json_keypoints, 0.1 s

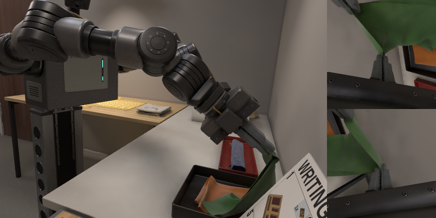R 860 -132 1005, 74 30 -60, 59 13 80, 3. L 810 -23 982, 80 -6 -60, -56 30 -77, 2. Base. Camera 916 -581 1161, -54 81 -22, 82 57 5
{"right": {"points": [771.2, -168.0, 1076.8, 853.7, -133.4, 996.0, 867.0, -130.5, 1014.0]}, "left": {"points": [713.7, -16.0, 1054.0, 803.5, -19.3, 973.7, 815.8, -25.9, 990.7]}, "base": [0.0, 0.0, 0.000]}

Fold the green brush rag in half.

{"right": {"points": [771.4, -168.3, 1076.8, 854.8, -133.8, 997.1, 866.6, -131.2, 1013.0]}, "left": {"points": [713.1, -15.7, 1053.9, 803.3, -19.2, 974.2, 814.6, -25.3, 989.8]}}
